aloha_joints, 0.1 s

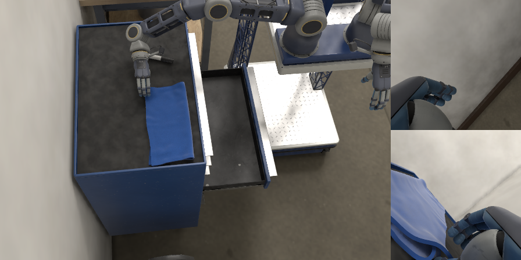R joints 94 73 7 49 67 79 -119, 378 -768 416, 57 1 -82, 82 0 57, 31, tips 13 18 105, 18 61 105, 3 61 105, -10 62 102. L joints -33 3 0 108 -29 41 50, 617 -74 663, 0 0 -100, -100 0 0, 81, tips 13 10 103, 18 -89 104, 3 -89 105, -11 -90 102. Torso joints 605. Camera 1254 -731 1745, -46 8 -88, 12 99 3
[-0.570, 0.048, -0.008, 1.887, -0.515, 0.707, 0.872, 1.00, 0.013, 0.010, 0.103, 0.018, -0.089, 0.104, 0.003, -0.089, 0.105, -0.011, -0.090, 0.102, 1.646, 1.269, 0.125, 0.855, 1.171, 1.383, -2.082, 0.38, 0.013, 0.018, 0.105, 0.018, 0.061, 0.105, 0.003, 0.061, 0.105, -0.010, 0.062, 0.102, 0.605]

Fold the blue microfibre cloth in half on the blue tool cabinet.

[-0.570, 0.048, -0.009, 1.887, -0.515, 0.707, 0.872, 1.00, 0.013, 0.010, 0.103, 0.018, -0.089, 0.104, 0.003, -0.089, 0.105, -0.011, -0.090, 0.102, 1.646, 1.269, 0.125, 0.856, 1.171, 1.384, -2.083, 0.27, 0.013, 0.023, 0.105, 0.018, 0.058, 0.105, 0.003, 0.056, 0.105, -0.010, 0.056, 0.102, 0.605]
